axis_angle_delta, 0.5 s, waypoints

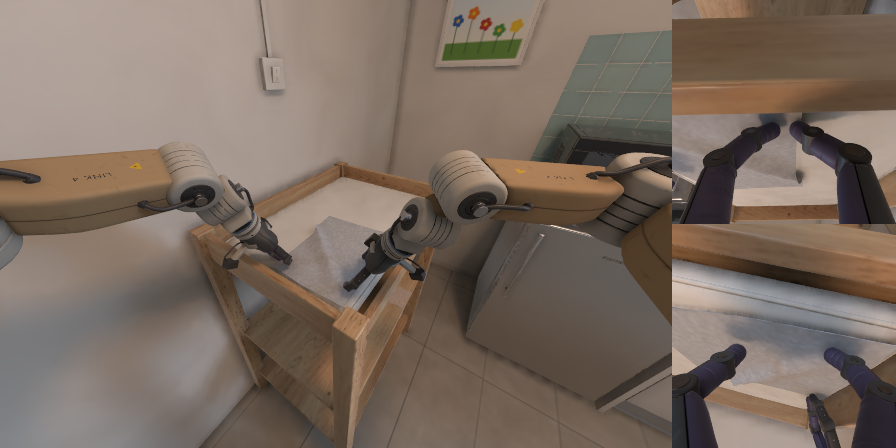R 484 -133 928, 49 28 -82, -72 66 -20, 73, tips 0 -44 146, 0 46 147. L 562 45 920, 33 -32 -89, 69 72 0, 8, tips 0 13 147, 0 -11 147. Head -10 33. Camera 118 -16 1305, 82 -15 -55, -17 -98 0

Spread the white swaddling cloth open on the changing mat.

right position: 0.1 0.0 0.0; rotation: -0.91 -0.42 0.03 0.4; gripper: 7.3; thumb: 0.0 0.0 0.0; index: 0.0 -0.1 0.0
left position: 0.0 -0.1 0.0; gripper: 0.6; thumb: 0.0 -0.2 -0.1; index: 0.0 0.0 0.0
